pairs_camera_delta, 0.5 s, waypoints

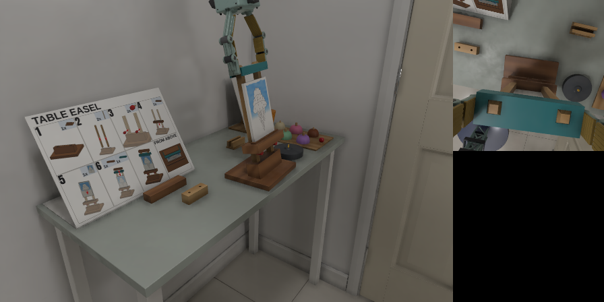R 68 -250 972, 20 94 26, 56 -33 76, 149. Camera 486, -2 -92 -39

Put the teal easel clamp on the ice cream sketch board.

position x=+3 y=+20 z=+5 rotation rx=+0.1 ry=+0.0 rz=+0.1 grip=-10
